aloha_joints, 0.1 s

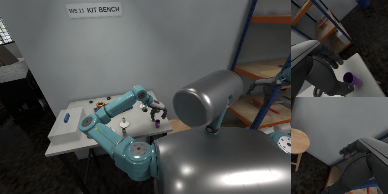R joints 134 89 -62 125 -81 103 -143, 415 -386 223, 0 0 -100, 100 0 0, 96, tips 15 -12 123, 21 106 124, 4 106 125. L joints 100 52 -63 121 99 -73 -6, 481 124 78, 0 0 -100, -26 97 0, 49, tips 16 -15 125, 22 -79 126, 4 -78 125. Torso joints 106. Base. Camera -119 222 616, 84 -3 -53, -7 -100 -4
[1.738, 0.902, -1.096, 2.112, 1.720, -1.271, -0.112, 0.51, 0.016, -0.015, 0.125, 0.022, -0.079, 0.126, 0.004, -0.078, 0.125, 2.341, 1.551, -1.082, 2.183, -1.417, 1.792, -2.494, 1.00, 0.015, -0.012, 0.123, 0.021, 0.106, 0.124, 0.004, 0.106, 0.125, 0.106, 0.000, 0.000, 0.000]

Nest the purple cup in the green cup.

[1.732, 0.905, -1.098, 2.114, 1.714, -1.266, -0.114, 0.51, 0.016, -0.015, 0.125, 0.022, -0.079, 0.126, 0.004, -0.078, 0.125, 2.341, 1.552, -1.082, 2.184, -1.417, 1.792, -2.494, 1.00, 0.015, -0.012, 0.123, 0.021, 0.106, 0.124, 0.004, 0.106, 0.125, 0.106, 0.000, 0.000, 0.000]
